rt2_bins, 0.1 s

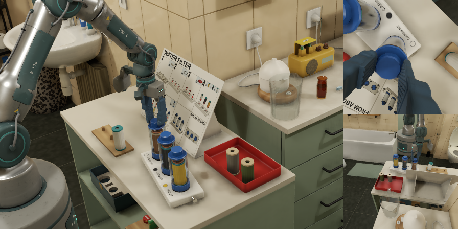R 449 339 963, 0 0 -100, -70 71 0, 36. Base. Camera 394 -1164 1838, 7 86 -50, 98 -14 -10

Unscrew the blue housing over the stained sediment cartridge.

0 127 126 129 127 129 172 255 128 128 128
